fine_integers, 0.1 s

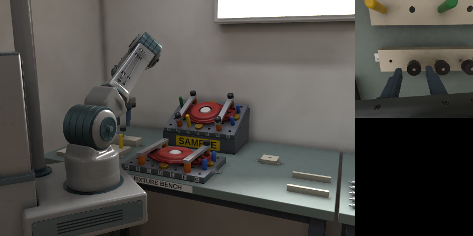R 324 553 95, 0 0 -100, -67 74 0, 42. Base. Camera -140 -925 455, 44 87 -22, 90 -45 0
32356,55308,9507,11333,-29260,-11,4152,0,0,0

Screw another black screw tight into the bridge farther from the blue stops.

32407,55244,8885,11331,-29261,-12,4152,-14,4,2
